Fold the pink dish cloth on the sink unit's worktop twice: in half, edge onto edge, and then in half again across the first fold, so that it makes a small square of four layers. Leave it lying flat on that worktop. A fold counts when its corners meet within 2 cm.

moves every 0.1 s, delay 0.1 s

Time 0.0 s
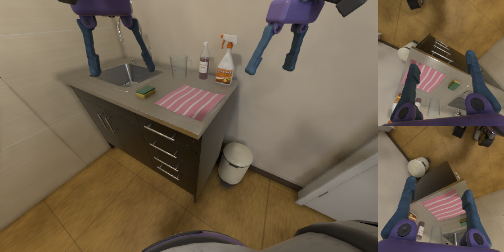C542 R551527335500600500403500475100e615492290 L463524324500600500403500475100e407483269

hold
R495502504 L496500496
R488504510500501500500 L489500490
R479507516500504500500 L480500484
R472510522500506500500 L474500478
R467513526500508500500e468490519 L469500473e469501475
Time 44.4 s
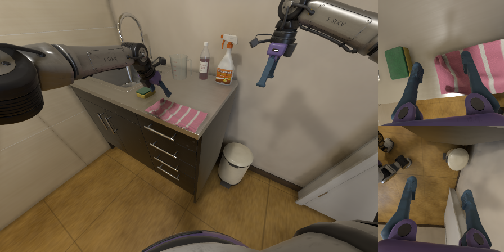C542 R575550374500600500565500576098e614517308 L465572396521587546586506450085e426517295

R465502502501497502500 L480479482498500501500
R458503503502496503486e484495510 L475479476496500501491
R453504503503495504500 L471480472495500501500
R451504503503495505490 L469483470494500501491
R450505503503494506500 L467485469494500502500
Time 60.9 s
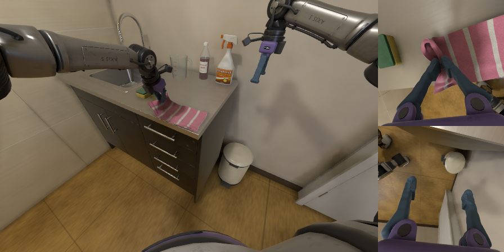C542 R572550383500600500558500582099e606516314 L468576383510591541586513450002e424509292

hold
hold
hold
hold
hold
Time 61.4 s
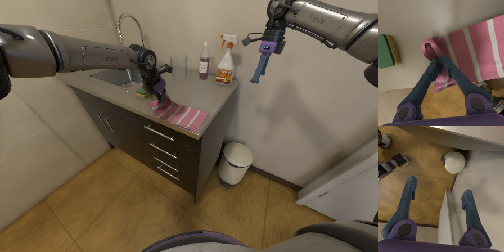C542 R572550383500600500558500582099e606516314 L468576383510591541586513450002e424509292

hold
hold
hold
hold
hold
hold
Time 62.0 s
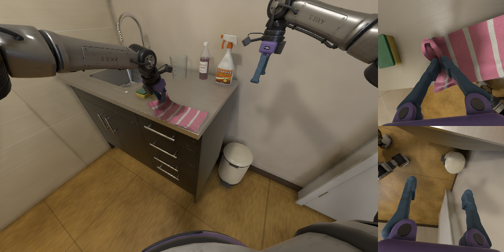C542 R572550383500600500558500582099e606516314 L468576383510591541586513450002e424509292

hold
hold
hold
hold
hold
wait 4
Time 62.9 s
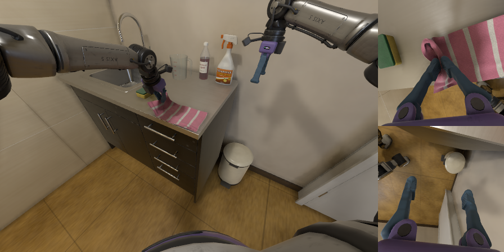C542 R572550383500600500558500582099e606516314 L468576383510591541586513450002e424509292

hold
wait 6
L505492496501500502500
L511483493502500504500
L517478489503500506500
L522477486503500508500
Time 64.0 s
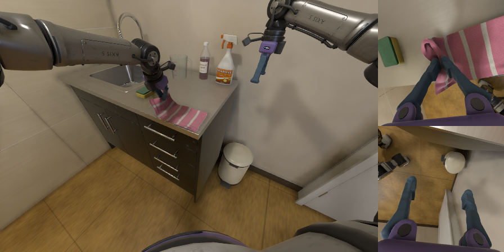C542 R572550383500600500558500582099e606516314 L472570380505590543585519450002e427503290

L526480484504500509500e522481492
L529485482504499510500e521488494
L531491481504499511500e522495497
L532498481505500512500e524500499
L531507481505500512500e525506502
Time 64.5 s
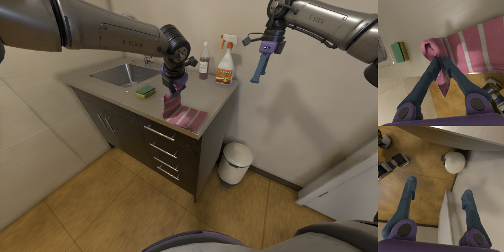C542 R572550383500600500558500582099e606516314 L488563370487585551579540453002e440498287

L529515482504499511500e525512504
L526522485504499510500e523520507
L522527487504500509500e520524508
L517528490503500506500e513526509
L512526493502500503500e507527510
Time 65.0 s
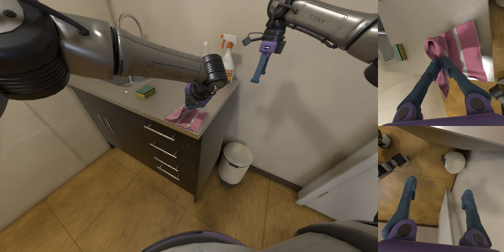C542 R572550383500600500558500582099e606516314 L501574362472578556571556458002e451508291

L507522496e501524509
L504517498500500501500e499521507
L501509499
hold
L500500500
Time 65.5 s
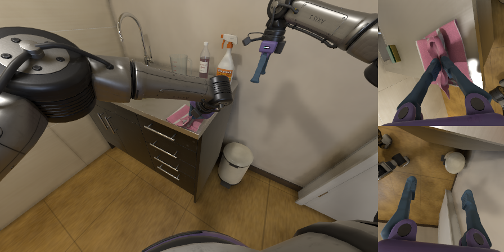C542 R572550383500600500558500582099e606516314 L503582361471577557570557458002e451517294

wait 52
L502501499
L503501498500500500528
L501497500
L497492502499500498540
L495489503494500490540
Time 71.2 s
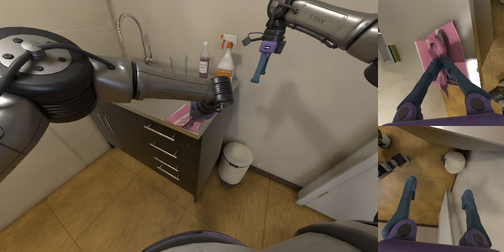C542 R572550383500600500558500582099e606516314 L504581361471577557570557458014e451516294

L496489502489500482530
L498497501487500478500
L499507500487500477500
L500511500486500477500
L501511500487500478500
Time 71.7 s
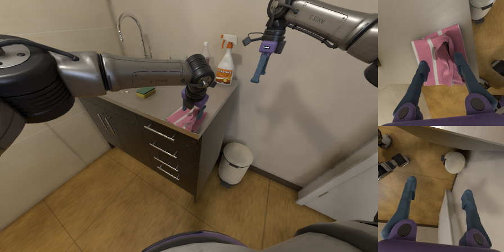C542 R572550383500600500558500582099e606516314 L502580362502592539584519450056e433522297

L508508496492500486500
L516504490
L521501487
L520500489
L511500494
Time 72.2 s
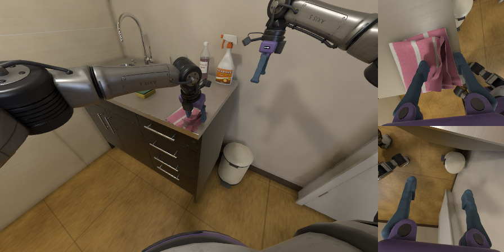C542 R572550383500600500558500582099e606516314 L509583357518594529586500449056e434525297

hold
L500500499
hold
hold
hold
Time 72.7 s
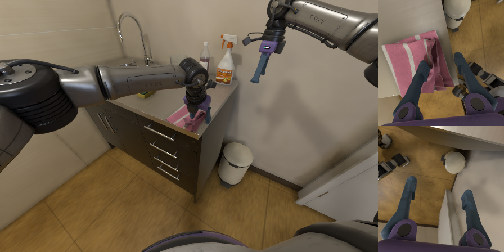C542 R572550383500600500558500582099e606516314 L512583356518594529586500449056e434525297

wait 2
L496501502500500500484
L493502504500500500471
L494504504
L496505503500500500462
hold
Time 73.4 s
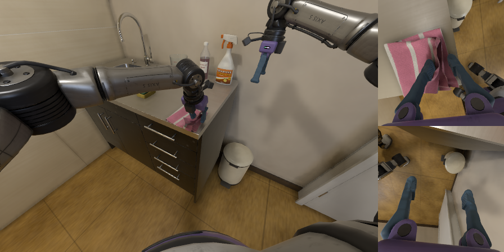C542 R572550383500600500558500582099e606516314 L509584358518594529586500449014e433526297

L499502501500500500493
L498502501500500500486
L498502501
hold
L500499500
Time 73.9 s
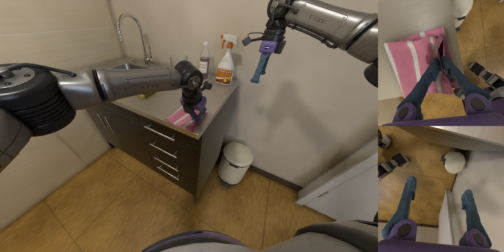C542 R572550383500600500558500582099e606516314 L508585358518594529586500449001e432527298

L499494501501500502500
L497488502503500504500
L494482503505500507500
L492478505506500511500
L489476507508500514500
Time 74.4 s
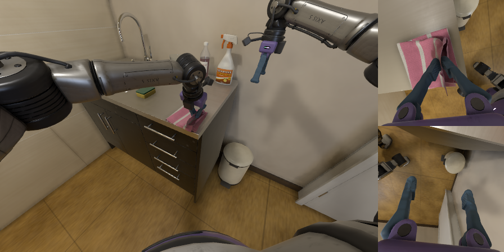C542 R572550383500600500558500582099e606516314 L506578360508593535585512449001e435521296

L487476509509500515500
L486477510509500515500
L484479510508500514500
L485483509506500510500
L488488507504500507500
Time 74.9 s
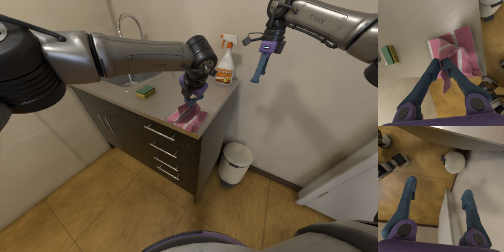C542 R572550383500600500558500582099e606516314 L498566365485586549579540453001e439511294

L493494505
hold
hold
hold
hold
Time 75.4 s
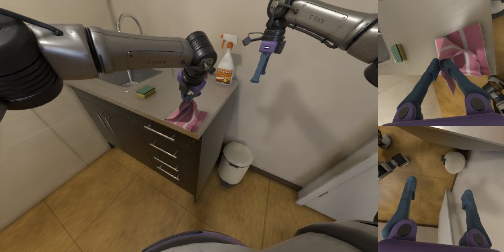C542 R572550383500600500558500582099e606516314 L496564366483585550577544454001e440510293

hold
hold
L499500500
hold
hold
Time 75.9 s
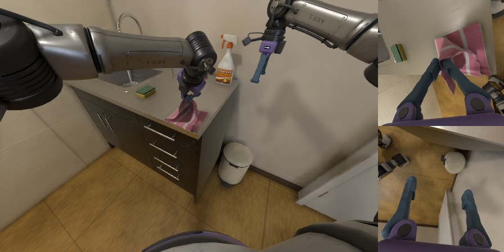C542 R572550383500600500558500582099e606516314 L496564366483585550577543454001e440510293

hold
hold
hold
hold
hold
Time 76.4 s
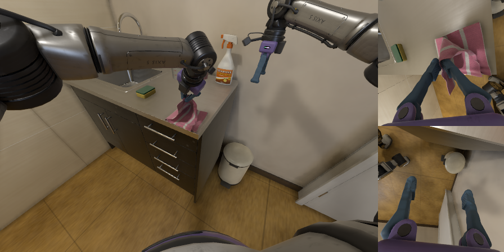C542 R572550383500600500558500582099e606516314 L496564366483585550577543454001e440510293

hold
hold
hold
hold
hold
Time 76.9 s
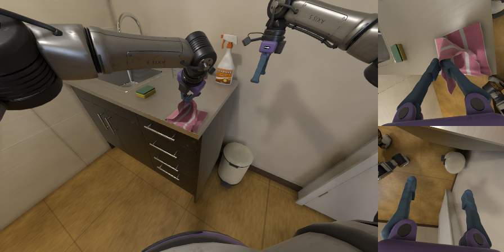C542 R572550383500600500558500582099e606516314 L496564366483585550577543454001e440510293

hold
hold
hold
hold
hold
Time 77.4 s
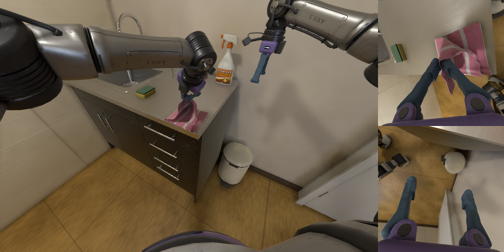C542 R572550383500600500558500582099e606516314 L496564366483585550577543454001e440510293

hold
hold
hold
hold
hold
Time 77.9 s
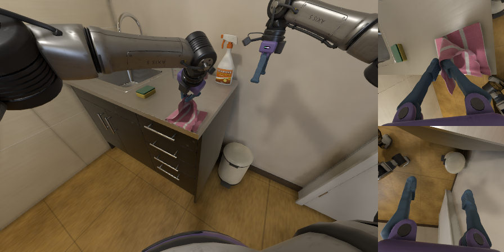C542 R572550383500600500558500582099e606516314 L496564366483585550577543454001e440510293

hold
hold
hold
hold
hold
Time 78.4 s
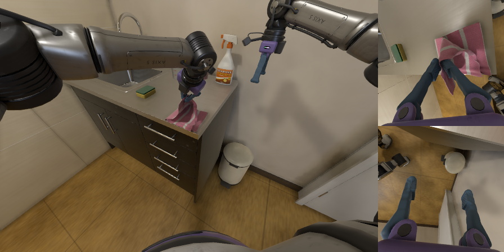C542 R572550383500600500558500582099e606516314 L496564366483585550577543454001e440510293

hold
hold
hold
hold
hold
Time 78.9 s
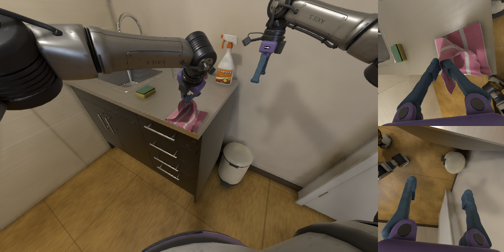C542 R572550383500600500558500582099e606516314 L496564366483585550577543454001e440510293

hold
hold
hold
hold
hold
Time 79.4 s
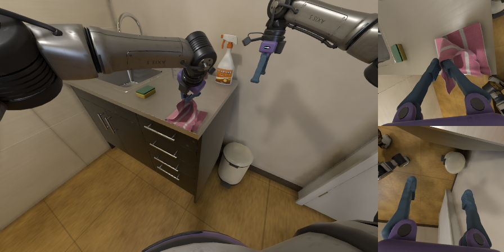C542 R572550383500600500558500582099e606516314 L496564366483585550577543454001e440510293

hold
hold
hold
hold
hold
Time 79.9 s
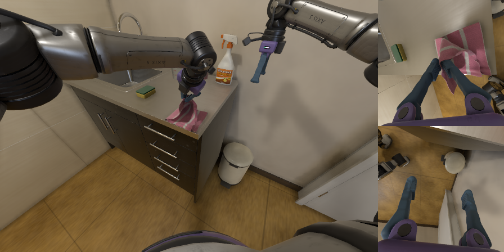C542 R572550383500600500558500582099e606516314 L496564366483585550577543454001e440510293

hold
hold
hold
hold
hold
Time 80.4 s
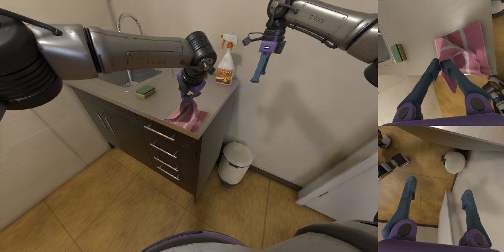C542 R572550383500600500558500582099e606516314 L496564366483585550577543454001e440510293

hold
hold
hold
hold
hold
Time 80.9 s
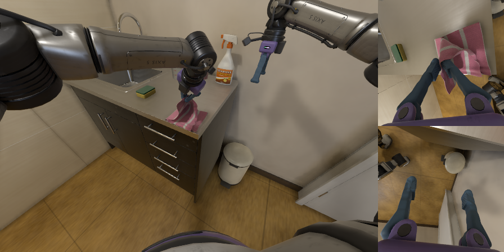C542 R572550383500600500558500582099e606516314 L496564366483585550577543454001e440510293

hold
hold
hold
hold
hold
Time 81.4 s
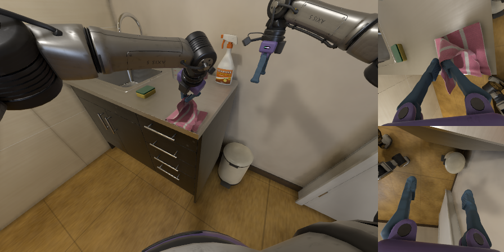C542 R572550383500600500558500582099e606516314 L496564366483585550577543454001e440510293

hold
hold
hold
hold
hold
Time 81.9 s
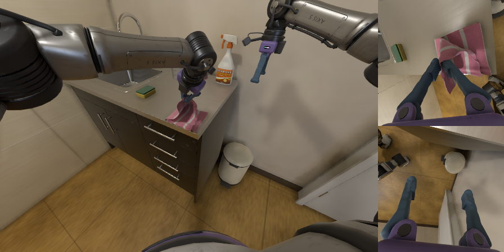C542 R572550383500600500558500582099e606516314 L496564366483585550577543454001e440510293

hold
hold
hold
hold
hold
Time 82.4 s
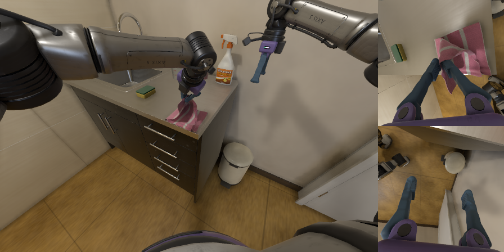C542 R572550383500600500558500582099e606516314 L496564366483585550577543454001e440510293

hold
hold
hold
hold
hold
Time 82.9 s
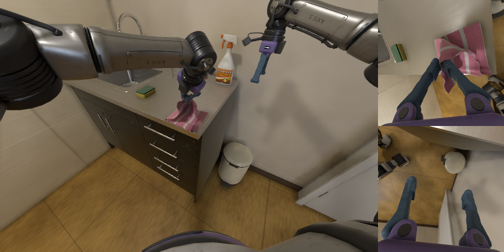C542 R572550383500600500558500582099e606516314 L496564366483585550577543454001e440510293

hold
hold
hold
hold
hold
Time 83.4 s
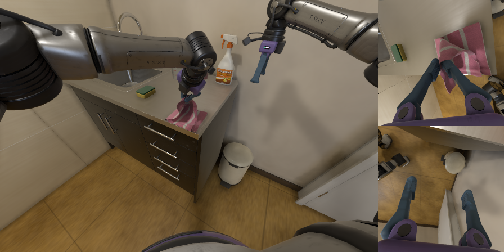C542 R572550383500600500558500582099e606516314 L496564366483585550577543454001e440510293

hold
hold
hold
hold
hold
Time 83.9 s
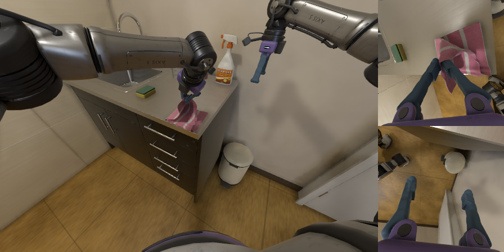C542 R572550383500600500558500582099e606516314 L496564366483585550577543454001e440510293

hold
hold
hold
hold
hold
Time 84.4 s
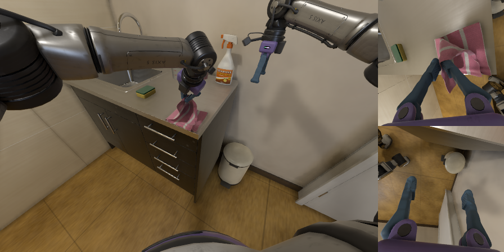C542 R572550383500600500558500582099e606516314 L496564366483585550577543454001e440510293

hold
hold
hold
hold
hold
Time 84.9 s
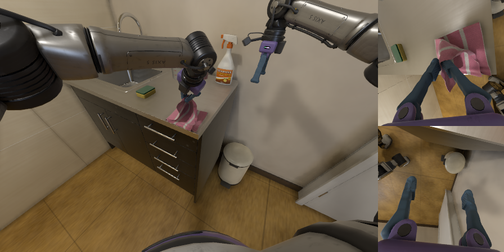C542 R572550383500600500558500582099e606516314 L496564366483585550577543454001e440510293

hold
hold
hold
hold
L507504496
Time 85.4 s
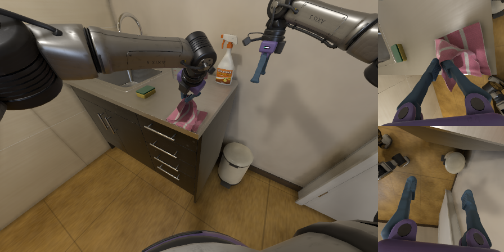C542 R572550383500600500558500582099e606516314 L496564366483585550577543454001e440510293

L513509492
L516514490
L517517489
L517520490
L514521492
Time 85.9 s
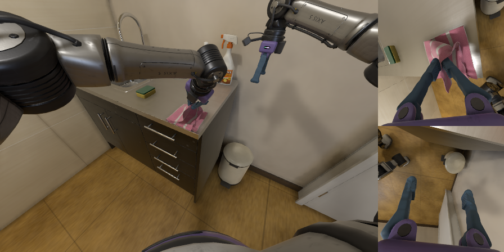C542 R572550383500600500558500582099e606516314 L504572361483585550577544454001e445513294

L510520494
L507515495500500500518
hold
L501498499499500498538
L499494500493500488500
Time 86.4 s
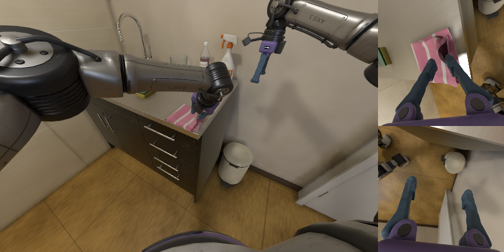C542 R572550383500600500558500582099e606516314 L508578359483585550578543454034e447516294

L499491500487500478516
L498486499485500475500
L498482498486500478500
L499487498492500486500
L499495500
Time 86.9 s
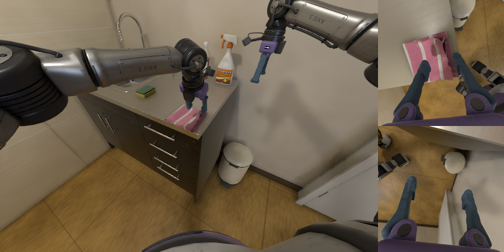C542 R572549383500600500558500582099e606516314 L507571358517594530586500449050e432520296

hold
L500500500
R499500499500501500500 L499499499500500501503
R494502492500503502500 L493491496499500501500
R488504483499506506492 L484482492498500501510
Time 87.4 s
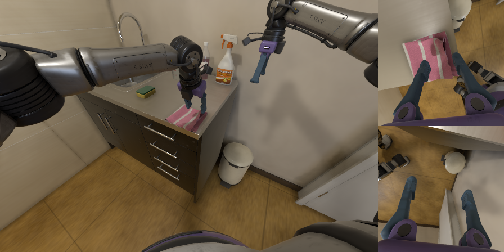C542 R570550381499600500559501580099e607516313 L506569357517594529586500449053e430519296

R482507476498512511500 L473477487496500502500
R478509473496518515486 L465477483494500503510
R478510474496521518500e525512482 L460479481493500504500
R479511477496521519493e526513479 L457483479492500505510
R479510479495521520500 L455485478491500505500
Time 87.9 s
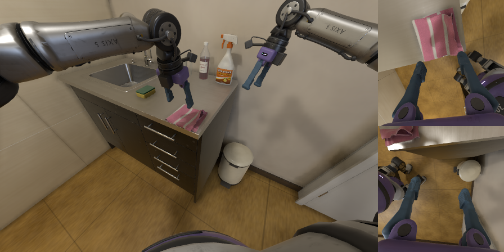C542 R559555368471596500578524557078e620522304 L486558348511597519586500449080e415512291

R479511481495521520493 L454488478491500505510
R479511483496522519500 L454490478491500505500
R479511484496522519494 L454491478492500505507
R479511485496521520500 L455493478493500505500e472493483
R478512486495521520493 L458494480493500504500
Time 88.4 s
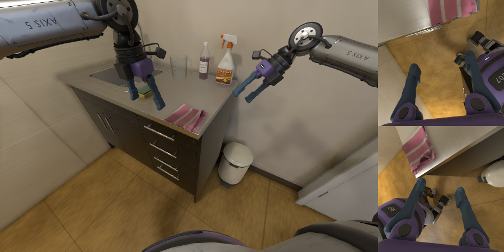C542 R548561358441580511580557521065e631531292 L462552336503600506586500449098e398509283

R477513487495521519500 L466496484495500503500
R476514489496521519493 L475498488497500502500
R474515490497522519500 L487499493
R472516491496521518495 L496499498
R473514494497517515500
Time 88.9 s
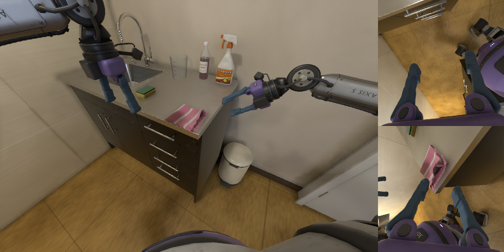C542 R534569352425557534557581487046e637537283 L450550330500600501586500449098e390509278

R474513497498514512500
R475512498498511510500
R476511500499506507500
R478509502e488497520
R487505503
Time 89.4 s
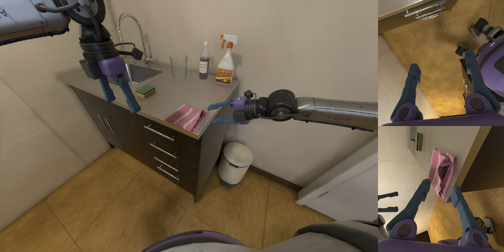C542 R520575352424547544541588477046e633538291 L450551330500600500586500449098e391509278

hold
hold
hold
R496495502495500491500
R492491504490500483500
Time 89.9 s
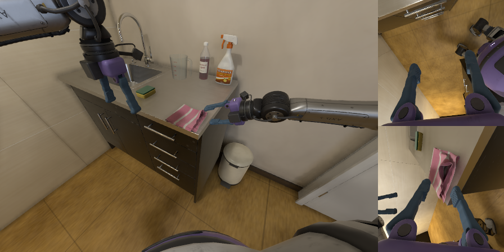C542 R518575353426552543545585474046e630536294 L450551330500600500586500449098e391509278

R490490504488500479500
R490493504487500478497
R490495504487500477500
R489497503487500477500
R489499503487500477500e453472529
